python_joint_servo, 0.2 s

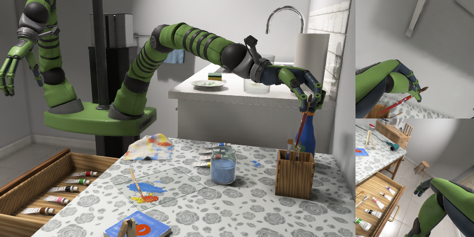R joints -61 37 -31 85 -26 45 48, 623 93 225, 0 0 -100, 100 0 0, 118, tips 15 -28 141, 23 110 144, 6 110 144. L joints 24 43 -38 49 137 -13 -56, 716 922 250, 81 34 -49, 32 -94 -12, 5, tips 15 -32 146, 23 -51 144, 6 -52 144. Torso joints 280. Camera 1455 835 423, -92 -26 -29, -27 96 0
right.servo_j([-1.071, 0.650, -0.543, 1.479, -0.455, 0.786, 0.838])
right.gripper.move(0.118)
right.move_thumb(0.015, -0.028, 0.141)
right.move_index(0.023, 0.110, 0.144)
right.move_middle(0.006, 0.110, 0.144)
left.servo_j([0.416, 0.742, -0.655, 0.856, 2.390, -0.224, -0.984])
left.gripper.move(0.005)
left.move_thumb(0.015, -0.032, 0.146)
left.move_index(0.023, -0.051, 0.144)
left.move_middle(0.006, -0.052, 0.144)
torso.move(0.280)

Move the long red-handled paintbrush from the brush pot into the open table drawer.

right.servo_j([-1.069, 0.640, -0.546, 1.492, -0.458, 0.779, 0.835])
left.servo_j([0.282, 0.733, -0.822, 0.977, 2.349, -0.173, -0.851])
left.gripper.move(0.000)
left.move_thumb(0.017, -0.047, 0.145)
left.move_index(0.021, -0.043, 0.141)
left.move_middle(0.005, -0.047, 0.142)
